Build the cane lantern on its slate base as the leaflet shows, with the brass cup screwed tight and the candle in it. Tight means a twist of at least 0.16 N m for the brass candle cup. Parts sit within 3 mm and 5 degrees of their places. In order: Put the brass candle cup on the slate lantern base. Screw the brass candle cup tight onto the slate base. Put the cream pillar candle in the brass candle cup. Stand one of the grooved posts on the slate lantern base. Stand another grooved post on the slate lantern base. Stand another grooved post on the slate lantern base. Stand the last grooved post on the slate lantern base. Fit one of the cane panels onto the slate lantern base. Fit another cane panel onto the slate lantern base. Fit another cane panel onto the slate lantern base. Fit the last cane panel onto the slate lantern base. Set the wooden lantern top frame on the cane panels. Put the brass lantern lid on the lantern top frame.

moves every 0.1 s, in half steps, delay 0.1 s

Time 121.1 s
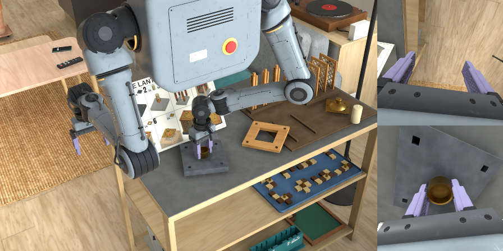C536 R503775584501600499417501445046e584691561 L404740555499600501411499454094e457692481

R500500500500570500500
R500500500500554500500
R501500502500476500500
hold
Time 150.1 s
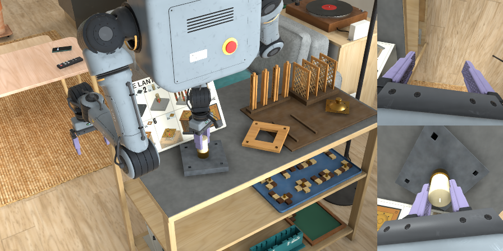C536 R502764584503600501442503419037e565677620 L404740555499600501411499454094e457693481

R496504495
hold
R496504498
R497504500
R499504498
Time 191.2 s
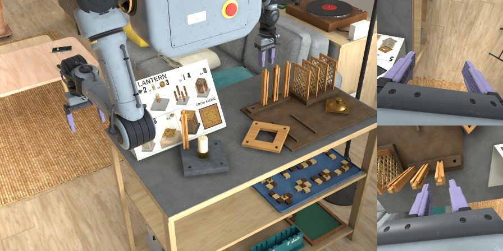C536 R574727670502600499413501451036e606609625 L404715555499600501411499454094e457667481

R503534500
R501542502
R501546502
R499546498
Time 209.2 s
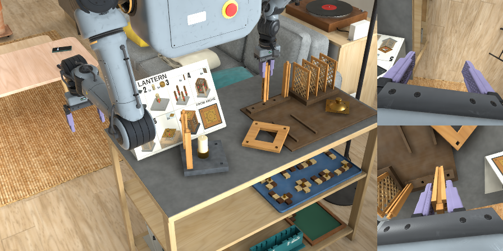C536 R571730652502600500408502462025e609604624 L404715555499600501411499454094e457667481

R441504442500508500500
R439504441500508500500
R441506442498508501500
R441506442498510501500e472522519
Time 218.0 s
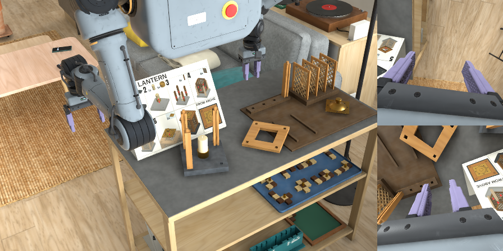C536 R556723640502600499405501467037e611609620 L404715555499600501411499454094e457668481

R559498558500490500500
R559498561502490499500
R561500559502492499503
R559500558500492500500
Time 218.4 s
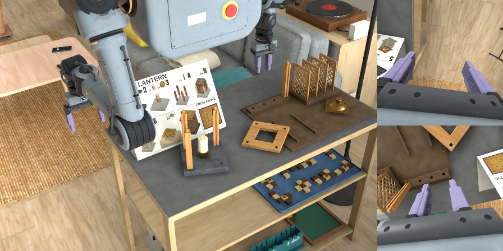C536 R570723653502600499408501461037e613605619 L404715555499600501411499454094e457668481

R561500559500490500500
R559498561500490500500e491498512
R556498560500490500496
R557502562
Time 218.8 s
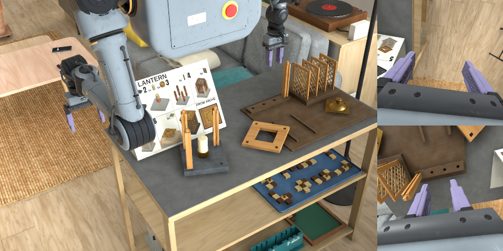C536 R583723666502600499411501454040e612605620 L404715555499600501411499454094e457668481

R558508559502496499500
R550508555502498499506
R542508548
R531506534
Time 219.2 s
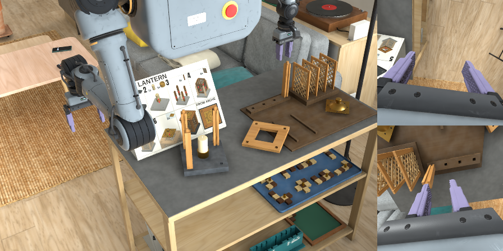C536 R595724680502600499413501451036e608608624 L404715555499600501411499454094e457668481

R519504521
R510502510
R502500503
hold
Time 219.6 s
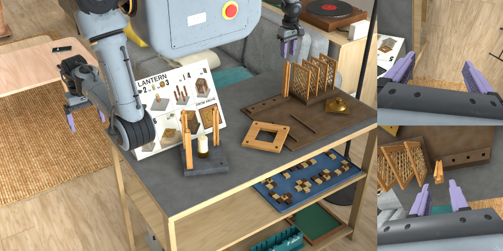C536 R600725685502600499413501451036e604611626 L404715555499600501411499454094e457668481

hold
R500506500
R502512499
R502520499
R503528500
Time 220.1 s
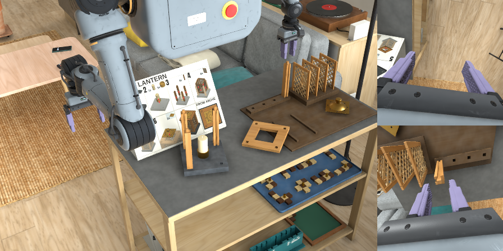C536 R600726685502600500413502451036e604612626 L404715555499600501411499454094e457668481

R500536500
R500538500
R500540500
R500540500
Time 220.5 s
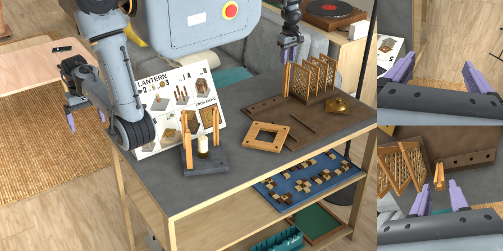C536 R601734685502600499413501451036e600617628 L404715555499600501411499454094e457668481

R500540500500502500500
R498538501
R500534503500500500500
R502528499
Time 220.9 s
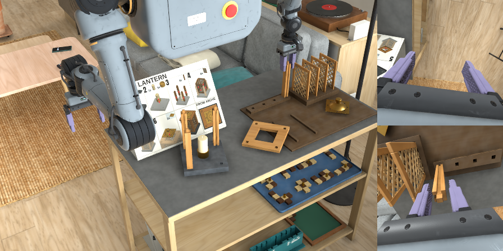C536 R600743685502600499412501452036e593624629 L404715555499600501411499454094e457668481

R502518499
R501510502
R500504503
hold
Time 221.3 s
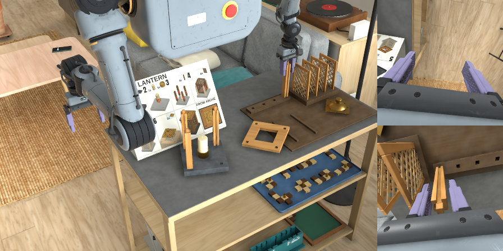C536 R601747685502600499412501452036e588629630 L404715555499600501411499454094e457668481

hold
hold
R500500500500500500464
hold
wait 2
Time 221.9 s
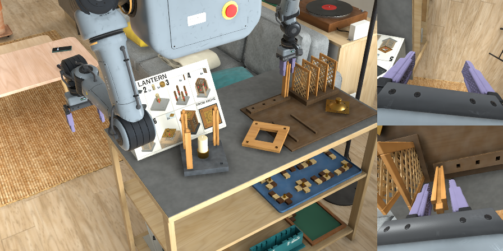C536 R601747685502600499413501452035e588629630 L404715555499600501411499454094e457668481

hold
hold
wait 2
R500488500
R500474500
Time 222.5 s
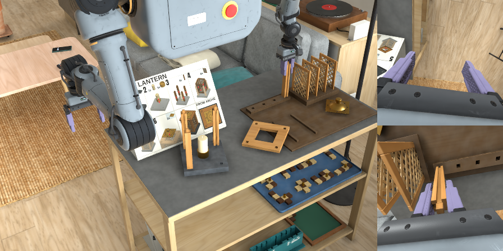C536 R600747685502600499413501452025e588629630 L404715555499600501411499454094e457668481

R503454500
R500440497500498500500
R496444485500492500500
R487458470498482501500
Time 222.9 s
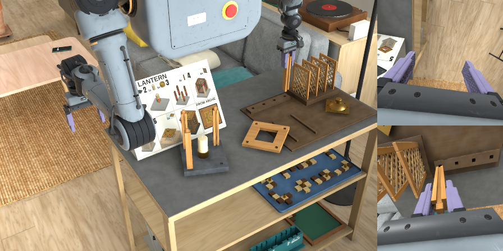C536 R601736685502600500413502450025e597620628 L404715555499600501411499454094e457668481

R479476453498472501500e543456480
R475490444498466501500
R475494441500464500500
R475496438500464500500
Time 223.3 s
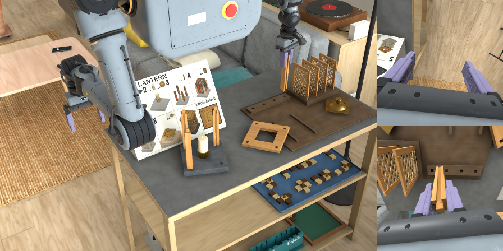C536 R596731674502600500426501432025e607611624 L404715555499600501411499454094e457668481

R474494439498464501500
R472496441498464501500
R471496442500464500500
R471498442500464500500
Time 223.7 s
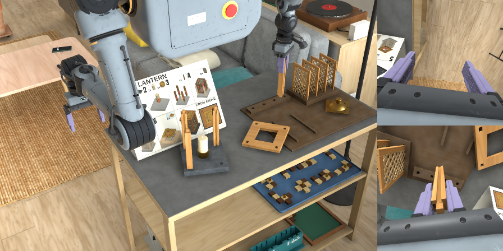C536 R590730661502600500448501415025e613606619 L404715555499600501411499454094e457668481

R467502444498464501500
R463504445498464501500
R461502446500464500500
R465502444500464500500
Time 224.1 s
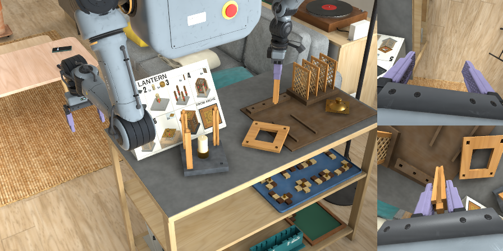C536 R582731649502600501474501403025e615604617 L404715555499600501411499454094e457668481

R465504444500464500500
R463504445500464500500
R461502446500464500500
R463502445498464501500
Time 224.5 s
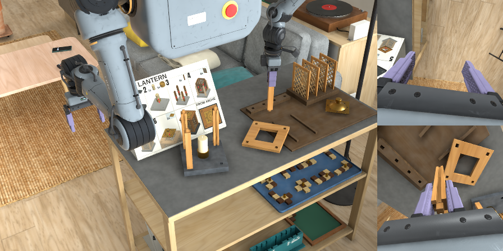C536 R573731636502600501502501400025e616604616 L404715555499600501411499454094e457668481

R463504445498464501500
R464504447500464500500
R463502445500464500500
R463502445500464500500
